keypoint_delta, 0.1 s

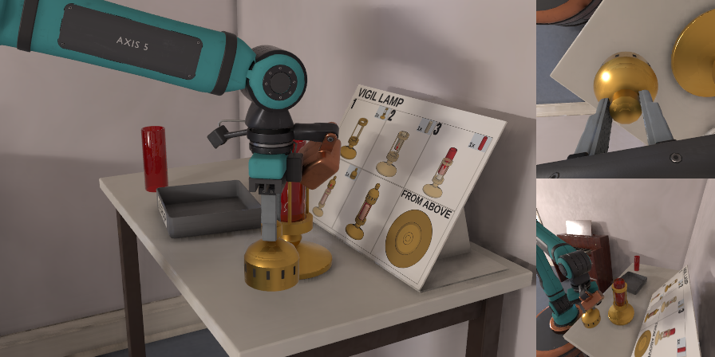R 2 354 884, -1 100 0, 16 0 99, 31. Camera 482, 0 30 95, 100 1 0

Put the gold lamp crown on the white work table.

R500535498505500528495500469
